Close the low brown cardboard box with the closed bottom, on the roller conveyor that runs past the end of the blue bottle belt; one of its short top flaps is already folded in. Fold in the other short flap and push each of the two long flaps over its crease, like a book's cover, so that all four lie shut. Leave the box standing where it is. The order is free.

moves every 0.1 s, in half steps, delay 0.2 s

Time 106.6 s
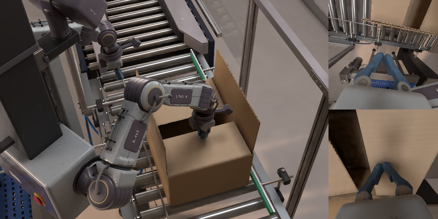C549 R517789477500600500547500412000e475702444 L449750510511599502519500402000e389678478

R574376493511500478500
R586382493513500476500
R598390493513500476500 L500504500
R612408494513500474500 L504522501
R623426496513500474500 L508542501
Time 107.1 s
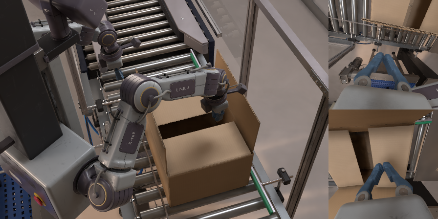C549 R530765476512599507547501412000e474693436 L449750510511599502519500402000e389678478

R626454504513500476500 L519558506
R622478509511500478500 L529562508
R606508513510500481500 L542556511
R586534513508500485500 L552546513
R551554508 L563536516
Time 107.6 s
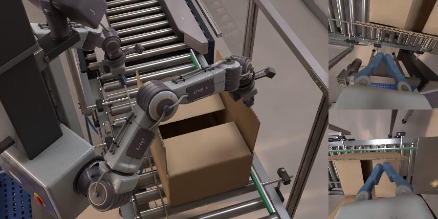C549 R553750476528595516547501412000e486696431 L452759511511599502519500402000e394680480

R516564502 L569530519
R475562493 L580526524500502498500
R442556487 L586528527
R417546478 L586536527
R402542472 L584548526
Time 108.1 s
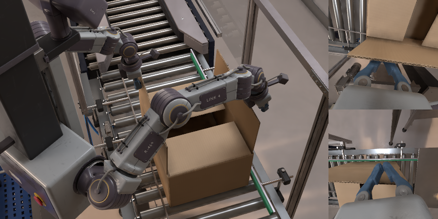C549 R563760477534592519547501412000e491703433 L465766515510599502518500402000e405688486

R389548468 L575564523
R385562466e413464515 L567578520
R393584467e442476505 L550582516
R410600471e479488497 L536578512
R435600480e511500495 L523566505
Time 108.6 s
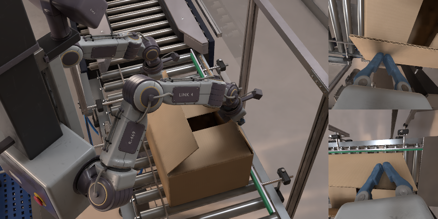C549 R543770472535592520547501412000e473694438 L481777520510599501518500402000e418705493

R458586489e524512501 L514552502
R477564497e525516505 L508536501
R490544499 L504524499
R496526501 L502514500
hold
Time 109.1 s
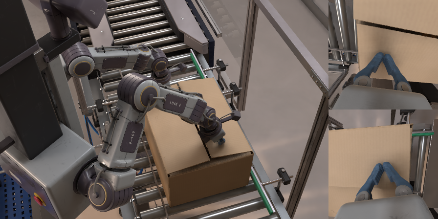C549 R531788468535592519547501412000e473694438 L486790521511599502518500402000e423716495

hold
hold
R496468501 L498470498
R492434499500500500540e479458464 L494438497500500500540
R480400499500500500540e461440447 L481402496500500500540
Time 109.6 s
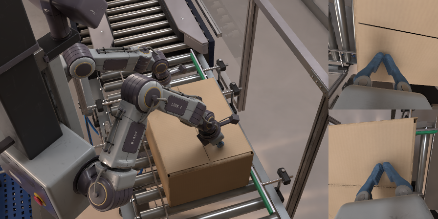C549 R530791468534592519547501412000e474696439 L486791521511599502518500402000e423717495

R467386494500500500540 L465386494500500500540
R450384488500500500540 L444380487500500500540
R435390484500500500540 L429384481500500500540
R429408481498500500540e419454438 L425402477498502500540
R433428480498500500540e425468449 L431424479498500502540
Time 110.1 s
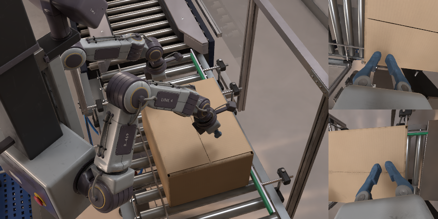C549 R525773468535592520547501412013e465685429 L482774520512599503518500402015e417703492

R454456486498500500540e447482466 L452452484498500502539
R477478491498500502532e470494486
R492492497e489498495
hold
R500498500500500500500
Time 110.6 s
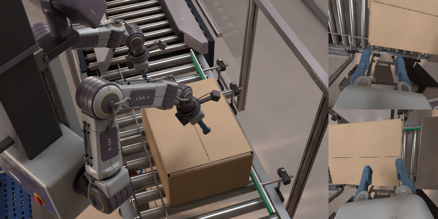C549 R514759464535592519547500412058e452679420 L470759517512599502518500402060e406689487

R500500500
hold
hold
hold
hold
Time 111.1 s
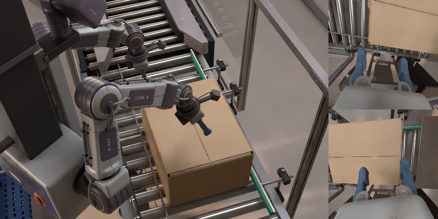C549 R514759464535592519547500412072e451679420 L470759517512599502518500402072e406689487

hold
hold
hold
hold
hold
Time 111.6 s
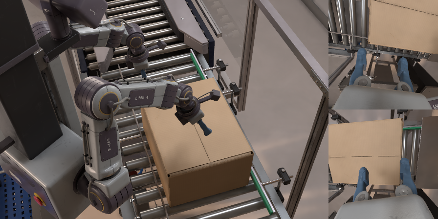C549 R514759464535592519547500412072e451679420 L469759517512599502518500402072e406689487

done
